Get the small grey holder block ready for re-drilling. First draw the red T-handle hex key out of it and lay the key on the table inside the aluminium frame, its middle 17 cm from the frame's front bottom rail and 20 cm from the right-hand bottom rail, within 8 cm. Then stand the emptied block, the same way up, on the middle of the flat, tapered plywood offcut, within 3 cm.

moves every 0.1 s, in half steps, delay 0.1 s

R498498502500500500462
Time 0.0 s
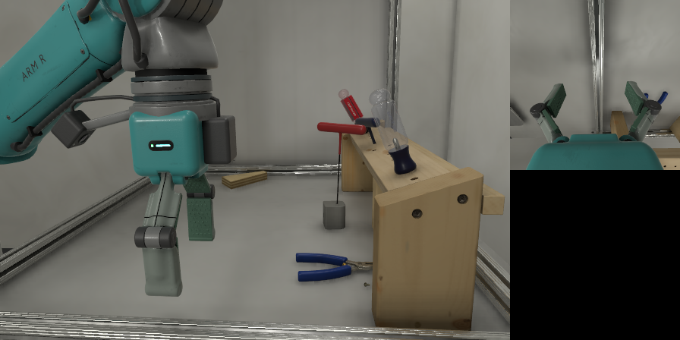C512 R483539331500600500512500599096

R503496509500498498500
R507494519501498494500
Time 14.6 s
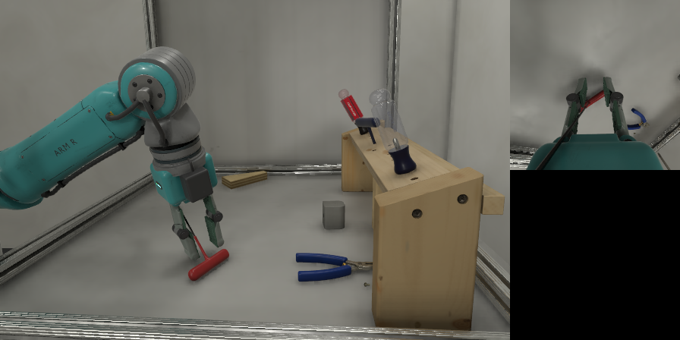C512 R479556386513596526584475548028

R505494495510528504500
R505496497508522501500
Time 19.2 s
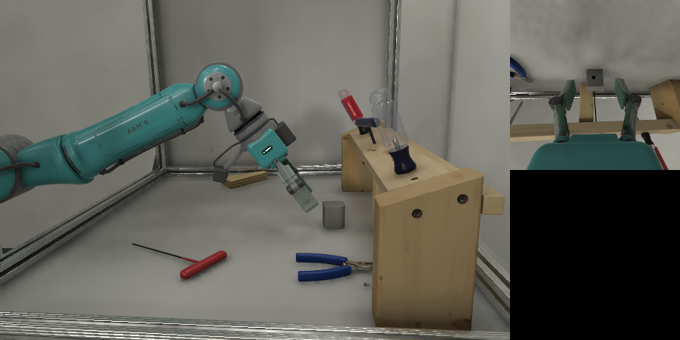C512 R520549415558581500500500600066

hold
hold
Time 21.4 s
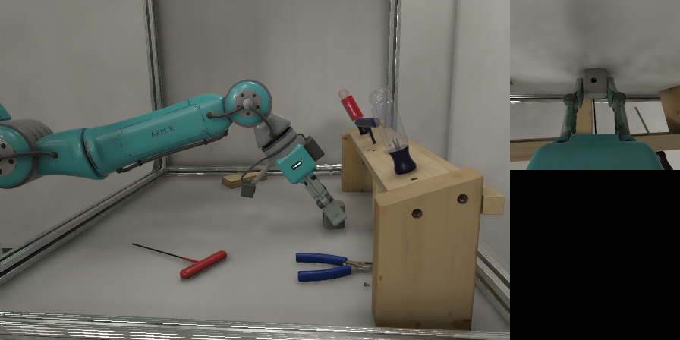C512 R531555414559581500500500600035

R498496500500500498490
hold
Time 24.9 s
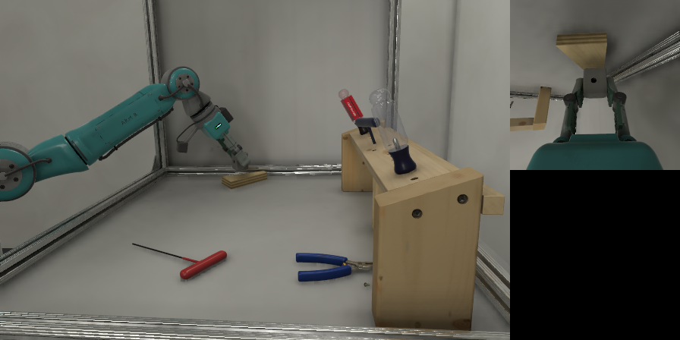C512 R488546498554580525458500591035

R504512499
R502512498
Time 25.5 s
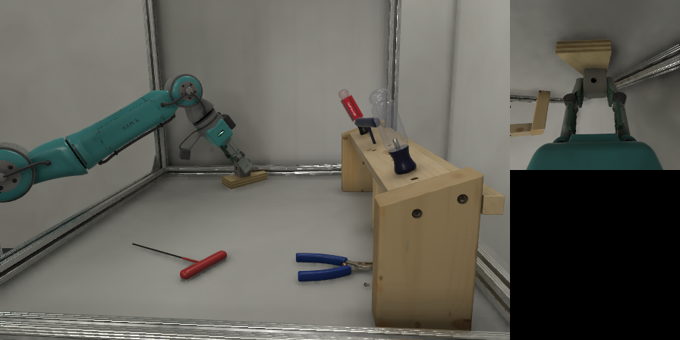C512 R489550498554581525457500590035

hold
hold
R498498500500500500523
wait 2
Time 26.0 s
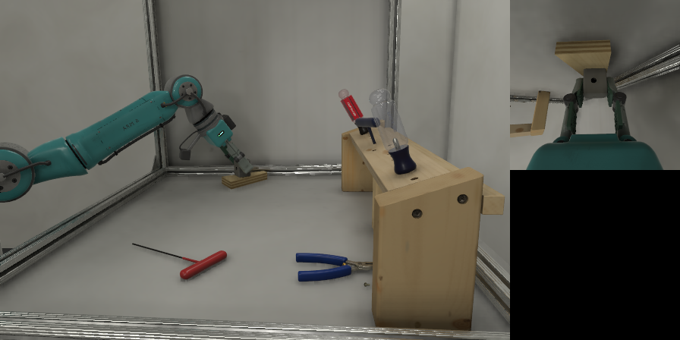C512 R489551498554581525457500590035

hold
hold
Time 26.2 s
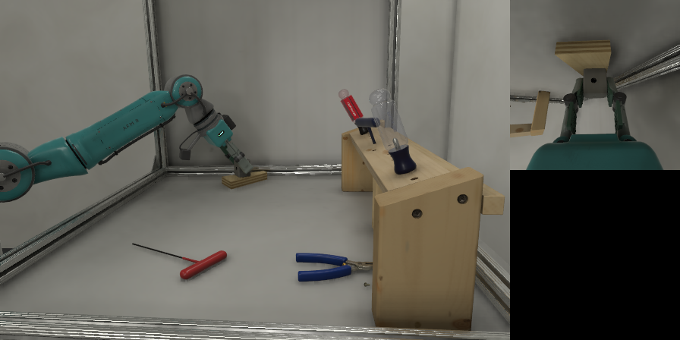C512 R489551498553581525457500590037

hold
hold
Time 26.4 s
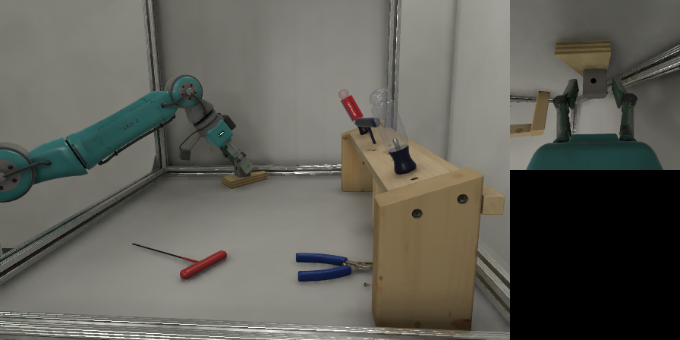C512 R489551498553581525457500590058

hold
R496492497
R493482495
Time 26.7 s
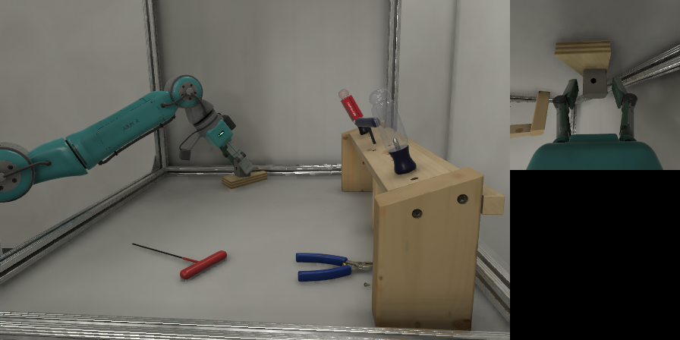C512 R489551498553581525457500590058

R485466493
R477446490
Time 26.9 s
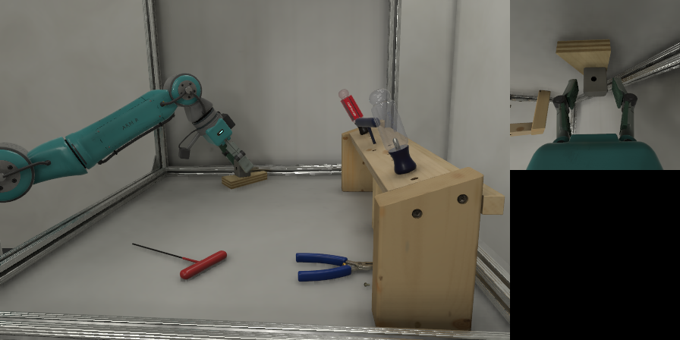C512 R488549498554581525457500590058

R472432487
R472430487
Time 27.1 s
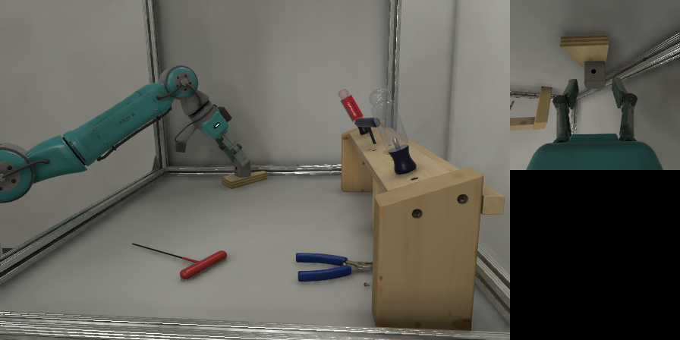C512 R486544497554580525457500590058

R475440490
R483458493
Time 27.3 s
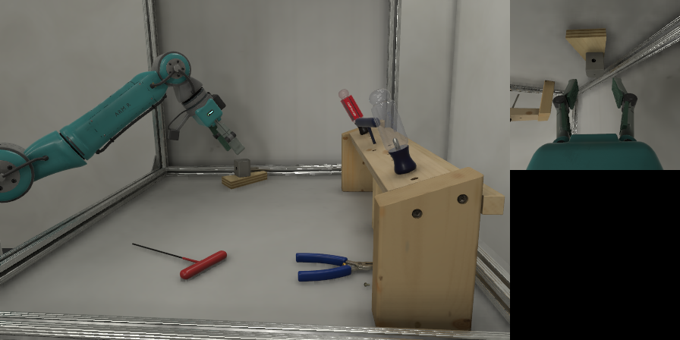C512 R483536495554580526457500590058

R491476494
R496488497
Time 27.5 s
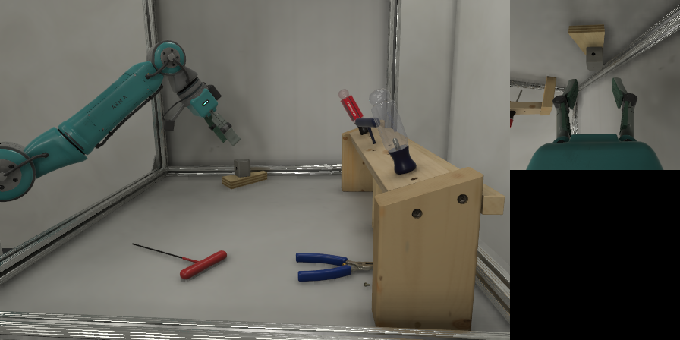C512 R481532494554580525457500590058

hold
hold
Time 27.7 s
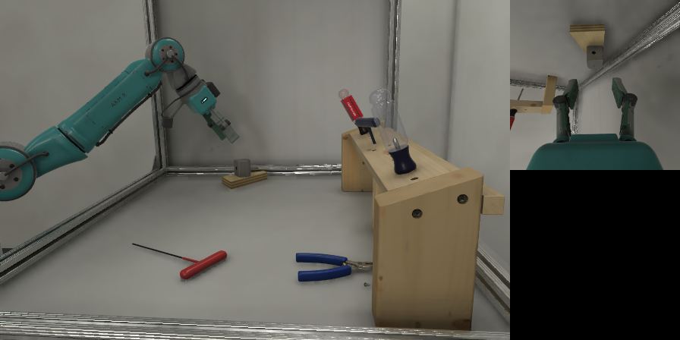C512 R481531494554581525457500590058

hold
hold
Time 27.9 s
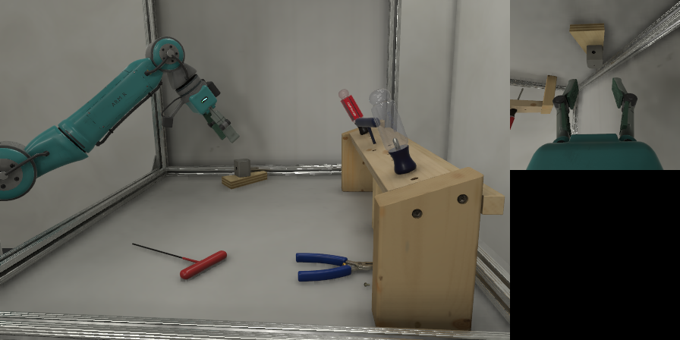C512 R481531494554581525457500590058

hold
hold
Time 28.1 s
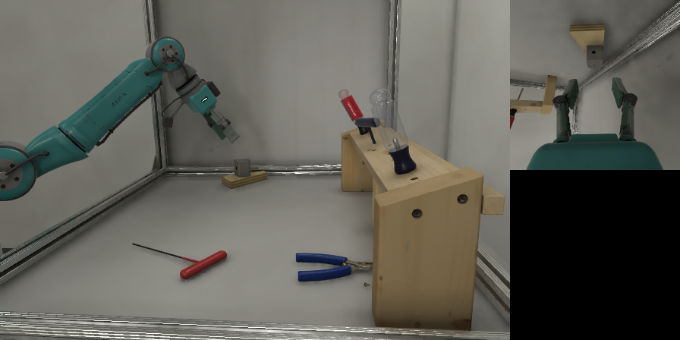C512 R481531494553581525457500590058

hold
hold
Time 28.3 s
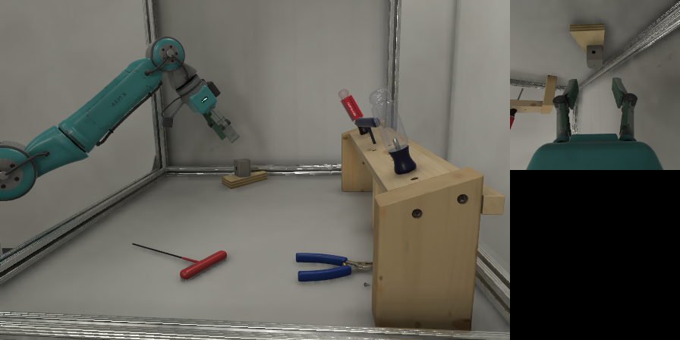C512 R481531494553581525457500590058

hold
hold
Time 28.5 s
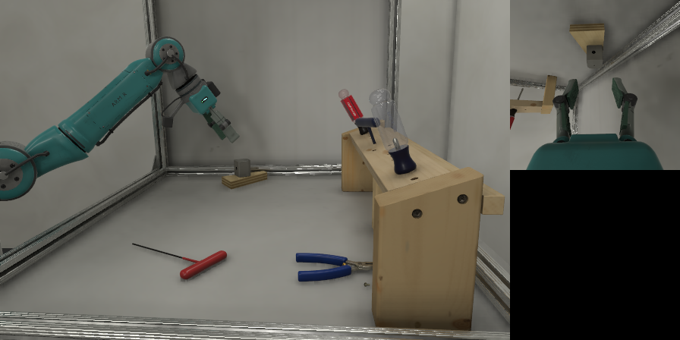C512 R481531494553581525457500590058

done
